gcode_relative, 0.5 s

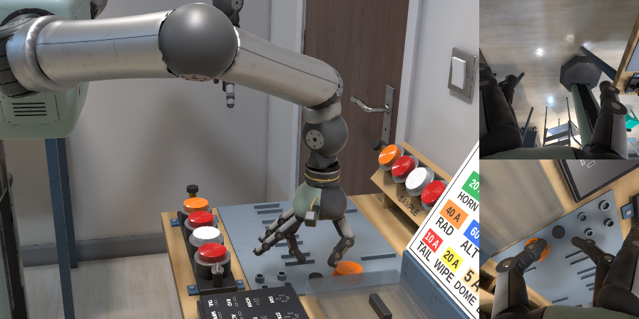R 552 -296 62, -1 0 -100, -94 33 1, 38, tips 0 -29 145, 23 102 130, 0 27 147, -23 102 129. L 447 317 194, 0 0 -100, 0 -100 0, 126, tips 0 76 145, 23 -100 131, 0 -74 147, -23 -100 131. Base. Camera 305 -1281 646, 10 92 -37, 99 -11 1

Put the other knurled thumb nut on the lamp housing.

T1 G91 G1 X0.6 Y-1.4 Z-4.4 A0.3 B-0.2 C0.4 S37.9
T2 G91 G1 X-0.1 Y0.3 Z0.0
